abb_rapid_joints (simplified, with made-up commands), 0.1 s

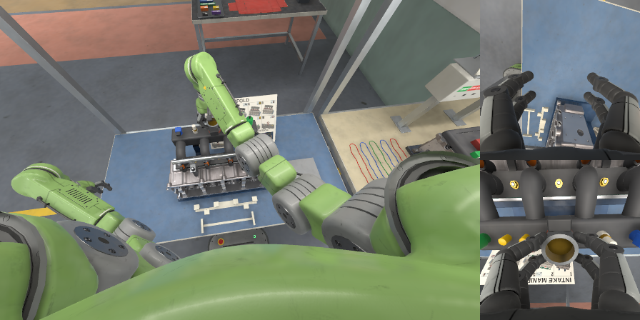R joints -25 31 35 47 120 147 55, 580 39 352, 1 -1 -100, 0 100 -1, 37, tips 19 -26 145, 18 27 145, -18 25 145, -18 -25 145. L joints 52 -11 53 66 128 138 -94, 334 518 237, 0 -1 -100, 98 18 0, 84, tips 18 50 146, 18 -50 147, -18 -50 147, -18 50 147. Torso joints 829. Base. Camera 92 -8 936, 45 -7 -89, -14 -99 0
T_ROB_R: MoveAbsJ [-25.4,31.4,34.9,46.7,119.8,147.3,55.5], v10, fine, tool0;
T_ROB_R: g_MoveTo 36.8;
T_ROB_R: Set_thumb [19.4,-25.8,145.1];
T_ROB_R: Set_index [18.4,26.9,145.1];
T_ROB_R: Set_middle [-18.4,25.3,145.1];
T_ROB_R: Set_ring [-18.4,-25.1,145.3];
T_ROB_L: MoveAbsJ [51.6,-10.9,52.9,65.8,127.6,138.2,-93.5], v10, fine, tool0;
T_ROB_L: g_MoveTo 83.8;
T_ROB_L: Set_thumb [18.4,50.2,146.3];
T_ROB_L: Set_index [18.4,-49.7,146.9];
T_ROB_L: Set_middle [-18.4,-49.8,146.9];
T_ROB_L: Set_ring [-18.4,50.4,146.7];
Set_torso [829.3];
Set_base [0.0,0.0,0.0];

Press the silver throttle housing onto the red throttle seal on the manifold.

T_ROB_R: MoveAbsJ [-25.5,31.0,35.5,46.2,119.1,148.1,54.9], v40, fine, tool0;
T_ROB_R: g_MoveTo 21.7;
T_ROB_R: Set_thumb [18.6,3.8,131.6];
T_ROB_R: Set_index [18.4,-15.8,123.4];
T_ROB_R: Set_middle [-16.4,-16.4,123.8];
T_ROB_R: Set_ring [-18.4,17.0,123.3];
T_ROB_L: MoveAbsJ [51.6,-11.0,53.1,65.8,127.4,138.4,-93.7], v10, fine, tool0;
T_ROB_L: g_MoveTo 84.3;
T_ROB_L: Set_thumb [18.4,50.0,146.3];
T_ROB_L: Set_index [18.4,-50.0,146.9];
T_ROB_L: Set_middle [-18.4,-50.1,146.9];
T_ROB_L: Set_ring [-18.4,50.5,146.7];
